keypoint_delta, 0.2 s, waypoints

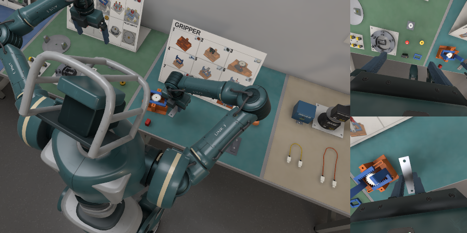R 47 958 577, 7 99 9, 84 -1 -55, 23. L -292 759 780, 0 100 -1, 92 0 -39, 110. Base. Camera 1040, 4 87 48, 100 -4 0

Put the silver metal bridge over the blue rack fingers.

R493467506515500487478500513 L500500500 B500500500
